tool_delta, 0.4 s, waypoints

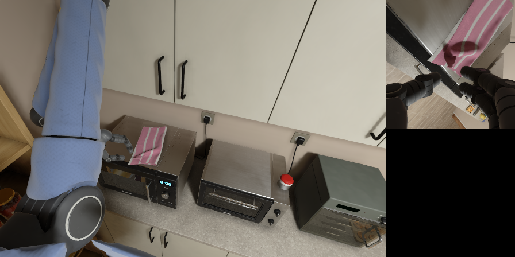R -282 728 648, 61 77 20, 61 -62 50, 30, tips 0 -27 177, 15 26 178, -15 26 178. Camera 1968, 4 65 76, 100 -7 0

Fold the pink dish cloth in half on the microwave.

R500505497500499502500t500500500i500500500m500500500
